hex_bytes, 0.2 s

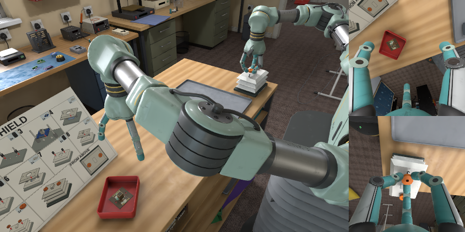R 344 528 995, 0 100 0, -49 0 87, 20, tips 0 -17 146, 16 9 146, -15 9 146. L -144 435 460, 0 100 0, 54 0 84, 142, tips 0 82 147, 71 -41 147, -71 -41 147. Base. Camera 655, -3 62 78, 100 5 0

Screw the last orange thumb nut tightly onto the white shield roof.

7FF80683E8017FF625F79800800800800800800800800800800800800800800800000800800800800800800800800800800800800
